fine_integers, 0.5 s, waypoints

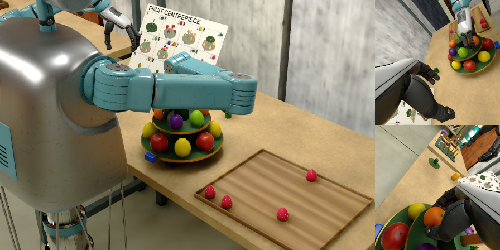R 385 -19 1018, 0 1 -100, 31 95 1, 40, tips 15 19 124, 22 73 125, 4 74 125. L 459 237 1142, 0 0 -100, -53 85 -1, 70, tips 15 -4 125, 21 -89 125, 4 -90 126. Base. Camera -697 -1176 1897, 62 60 -51, 69 -73 -2
38486,-1938,101804,-4905,-31014,-91,4029,1451,1854,12404,2182,7329,12503,375,7439,12500,45922,23715,114227,-8606,30203,-81,7046,1491,-372,12451,2112,-8879,12530,420,-8958,12566,0,0,0

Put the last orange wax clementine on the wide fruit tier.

38545,-2017,100498,-4913,-31022,-90,2578,1532,3752,12006,2039,6133,12203,417,6710,12313,45929,23733,114237,-8501,30256,6,7035,1499,-400,12452,2109,-8842,12526,425,-8917,12564,-11,39,-2
